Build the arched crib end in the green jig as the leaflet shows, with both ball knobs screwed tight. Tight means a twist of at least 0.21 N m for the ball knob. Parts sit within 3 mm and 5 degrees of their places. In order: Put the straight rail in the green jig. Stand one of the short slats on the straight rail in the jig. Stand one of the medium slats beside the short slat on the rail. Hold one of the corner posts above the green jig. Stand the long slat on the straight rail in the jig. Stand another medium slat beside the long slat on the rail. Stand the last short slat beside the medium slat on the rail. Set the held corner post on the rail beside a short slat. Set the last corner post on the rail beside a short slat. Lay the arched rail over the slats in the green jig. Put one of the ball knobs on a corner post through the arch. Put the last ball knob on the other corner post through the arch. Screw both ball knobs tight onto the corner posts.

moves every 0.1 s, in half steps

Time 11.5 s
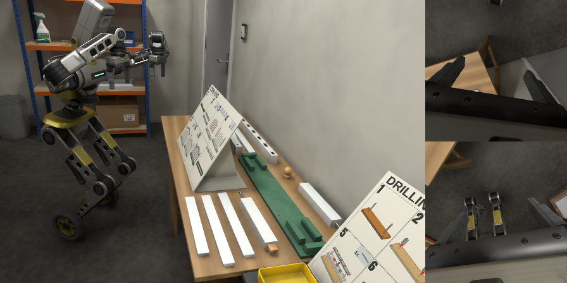C525 R403592581500600500470500405110e360570533 L431602663500600500530500595110e425575729

hold
E490500
E466500
E432499
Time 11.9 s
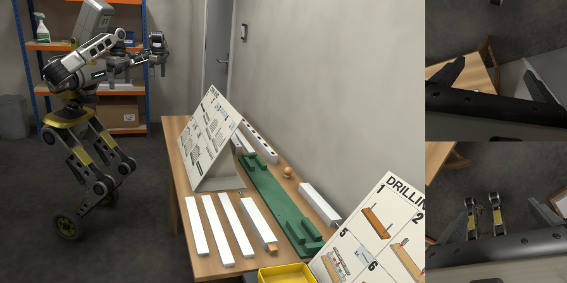C525 R403592581500600500470500405110e360570533 L431602663500600500530500595110e425575729

E399499
E378498
E373498
E387498
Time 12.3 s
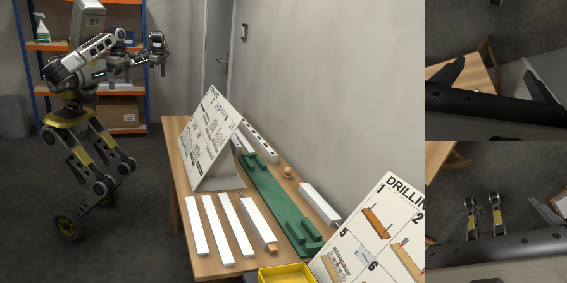C525 R403592581500600500470500405110e360570533 L431602663500600500530500595110e425575729

E416499
hold
hold
hold
